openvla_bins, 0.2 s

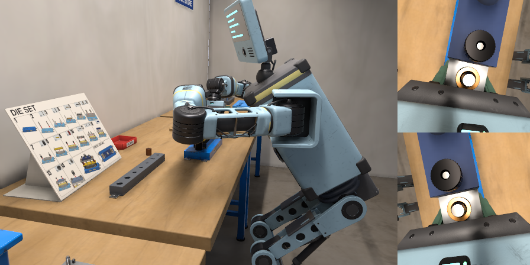R 53 -30 1552, -14 96 -24, -96 -7 26, 56. L 3 11 1375, 11 75 65, 96 8 -26, 56. Base. Camera 420, 2 -97 -23

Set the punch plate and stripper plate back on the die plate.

128 127 127 129 129 127 107 129 128 129 128 128 127 106 128 128 128
